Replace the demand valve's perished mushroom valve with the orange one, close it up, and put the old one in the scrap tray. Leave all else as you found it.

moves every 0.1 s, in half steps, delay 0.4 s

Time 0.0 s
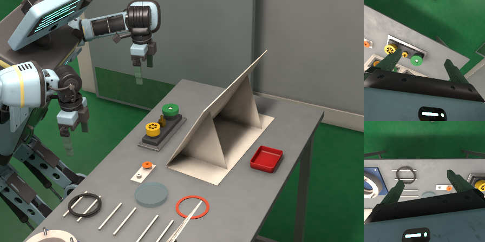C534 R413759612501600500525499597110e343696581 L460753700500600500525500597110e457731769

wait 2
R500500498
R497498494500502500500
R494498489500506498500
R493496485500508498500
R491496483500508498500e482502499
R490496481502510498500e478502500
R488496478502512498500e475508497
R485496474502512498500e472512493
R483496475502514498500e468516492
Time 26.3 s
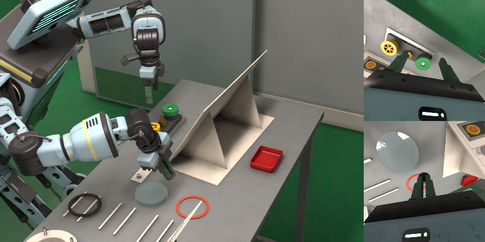C534 R483778593537592513544470585007e388742578 L466769693500600500517500598080e455725769

R541492470506492477500 L499488569500484502500
R523496483503496485500 L499496539
hold
L500500500
hold
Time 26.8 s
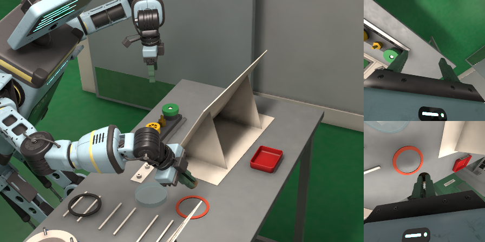C534 R500776579556579524525456586007e396746583 L465764723501600500501500600080e450725798

L500500500
B505496504
B514490512
B523484521
B532478528
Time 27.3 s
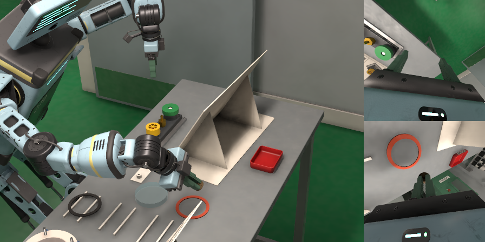C534 R502775578560576525523454586007e396747583 L465764726500600500499500600080e450725799

B539474533
B544471537
B546469540
B547468541
B545470540
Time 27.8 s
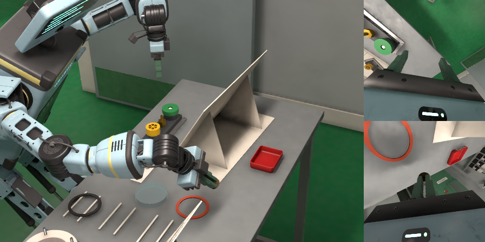C534 R517775579558576528518455587007e411747578 L471764724500600500493500600080e452725797

B541473536
B536476532
B529480525
B520486518
B510493509
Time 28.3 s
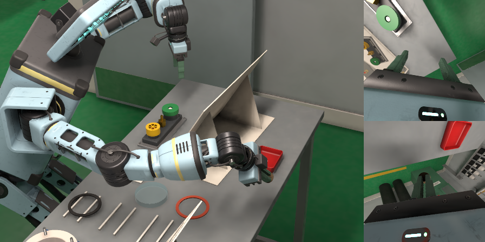C534 R557776585553576537504454589007e451747569 L490764722500600500478500598080e459725791

hold
hold
hold
hold
hold
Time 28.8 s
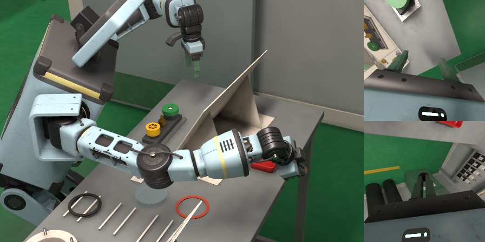C534 R579776591550577541497454589007e475747566 L500764722500600500470500595080e464725788

hold
hold
R489500508506508511500
R479502516512514522500
R474504523515516528500
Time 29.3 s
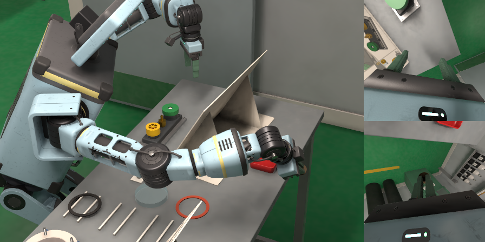C534 R578775591550576541497454589007e474747566 L500764722500600500470500595080e464725788

R470504526517516527500
R468502526517516525500
R466502527515516526500
R465502531515516528500
R463502531517516527500
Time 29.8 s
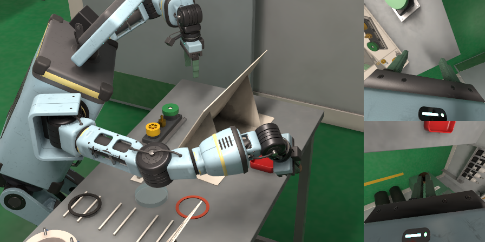C534 R573776596542580544514447584007e475746566 L499764722500600500470500595080e464725788

R465502529517516527500
R465504529515516528500
R467502529515514526500
R469500528517514525500
R472500526517516527500e495502495
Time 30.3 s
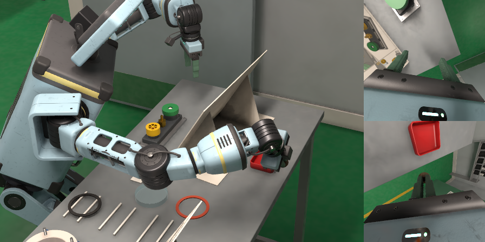C534 R565776603530581550537441572007e473747564 L500764722500600500470500595080e464725788

R476500521515516528500e495502497
R479500518515516526500e500504498
R483500518515514524500e498506498
R490500510509508515500
hold
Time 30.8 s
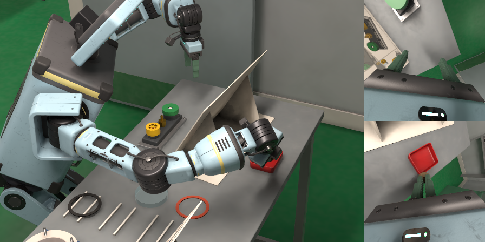C534 R556777611518578559562444555007e472749563 L499764722500600500470500595080e464725788

R500500500
R500500500500500500500
R503502506
R512512530
R523524557
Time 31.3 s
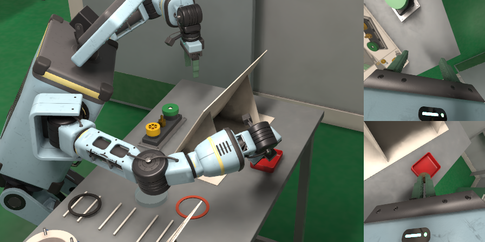C534 R553777614512575566575450543007e472750562 L499764722500600500470500595080e464725788

R527534568
R524540563
R517544546
R510544529
R505538517
R502528510
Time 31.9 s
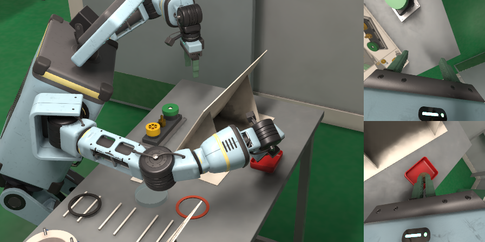C534 R557781624511575566576451543007e477752570 L500764722500600500470500595080e464725788

R501514504
R500504500
hold
hold
R500500500500500500514
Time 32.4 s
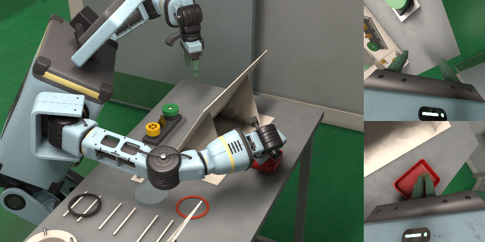C534 R560792632511575566576451543007e479757575 L500764722500600500470500595080e464725788

R500500500500500500511
hold
hold
hold
hold
R499486496e499488496
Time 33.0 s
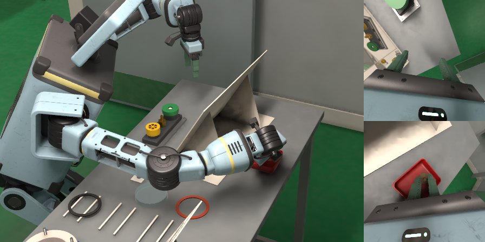C534 R560793632512575566576450543018e479757575 L499764722500600500470500595080e464725788

R498460490e498476492
R492440477e490472480
R482434457e481472465
R474434440e473474454
R466442431e468478449
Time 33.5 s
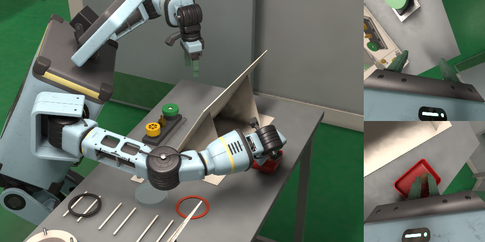C534 R559792632512575566576451543018e479756575 L500764722500600500470500595080e464725788

R467452433e469482453
R473464444e475484464
R481476463
hold
R500498498
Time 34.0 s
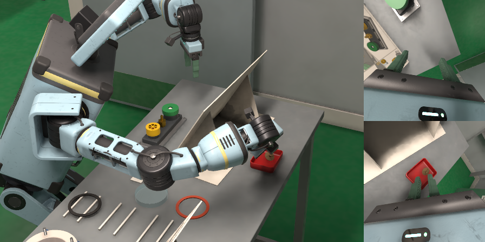C534 R554774619512574566575450543018e474749565 L499764722500600500470500595080e464725788

hold
hold
hold
hold
hold
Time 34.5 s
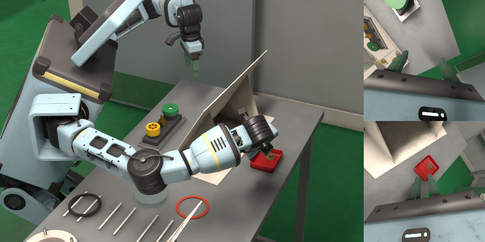C534 R549769611512574566575450543018e470747559 L499764722500600500470500595080e464725788

hold
hold
hold
hold
hold
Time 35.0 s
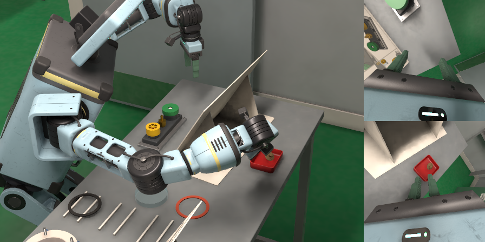C534 R549769611512575566575450543018e470747560 L499764722500600500470500595080e464725788

hold
hold
hold
hold
hold
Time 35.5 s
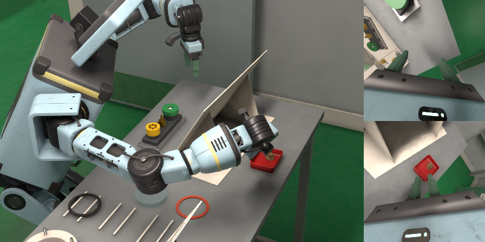C534 R549769611512575566575450543018e470747560 L499764722500600500470500595080e464725788

done
